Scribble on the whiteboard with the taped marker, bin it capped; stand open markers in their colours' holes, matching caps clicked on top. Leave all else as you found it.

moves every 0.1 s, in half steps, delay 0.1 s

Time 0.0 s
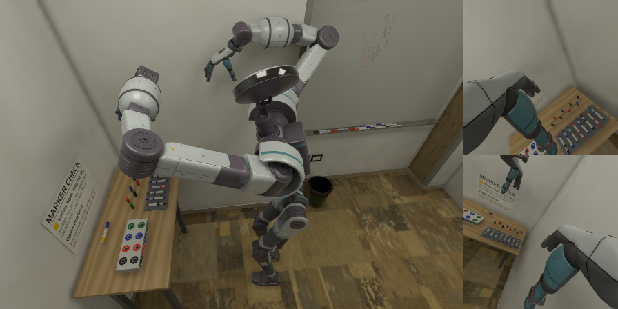C544 R480660566500600500401500511119t521487652i530630654m506630655e616625589 L379674502500600500599500488119t521513652i530370654m506370654e427625384

hold
B500502500
B500508500
B500516500
B500523500
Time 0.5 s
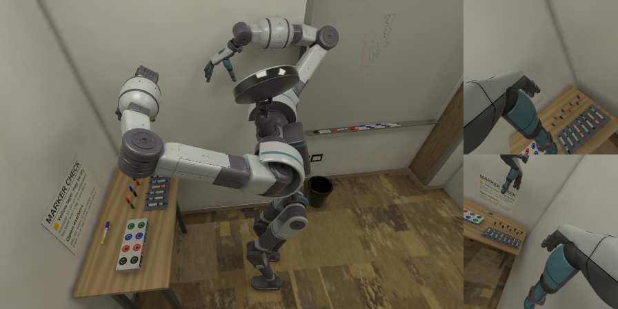C544 R479661565500600499401500511119t521487652i530630654m506630655e616625588 L379675501500600499599500488119t521513652i530370654m506370654e427625383

B500529500
B500532500
B500532500
B500529500
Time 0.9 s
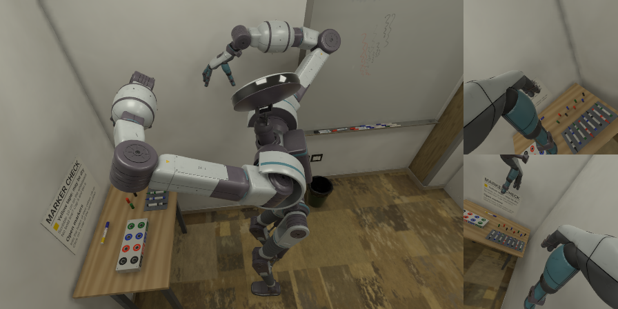C544 R478660551500600500401500511119t521487652i530630654m506630655e614625576 L377674487500600500599500488119t521513652i530370654m506370654e426625372

B500524500
B500518500
B500511500
hold
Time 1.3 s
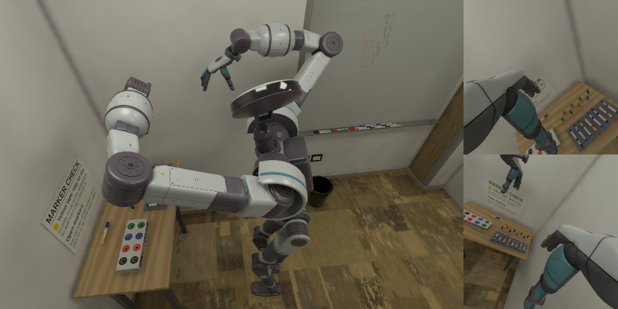C544 R477660541500600500401500511119t521487652i530630654m506630655e613625565 L376674477500600500599500488119t521513652i530370654m506370654e425625360

hold
hold
hold
hold
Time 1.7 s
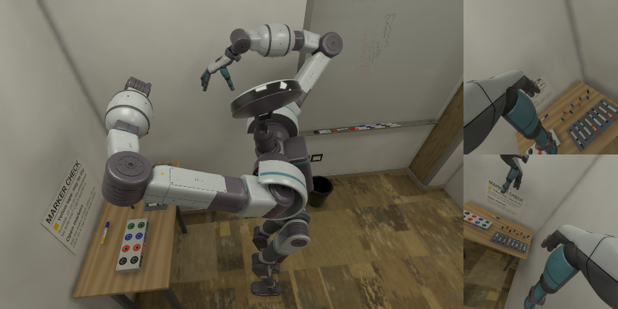C544 R477660542500600499401500511119t521487652i530630654m506630655e613625564 L376675478500600500599500488119t521513652i530370654m506370654e425625360

hold
hold
hold
hold
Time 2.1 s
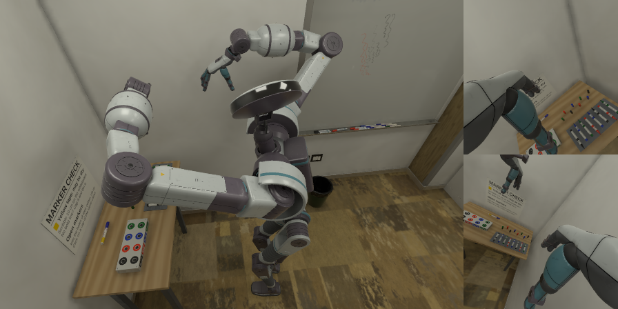C544 R477660541500600500401500511119t521487652i530630654m506630655e613625564 L376674477500600500599500488119t521513652i530370654m506370654e425625360

hold
hold
Li501500500m501500500
Li503500500m502500500
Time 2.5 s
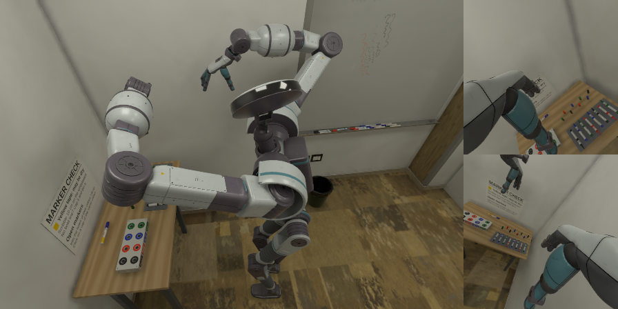C544 R477660541500600500401500511119t521487652i530630654m506630655e613625564 L376674478500600500599500488119t521513652i530370654m506370654e425625360

Lm503500500
Li503499500
hold
hold
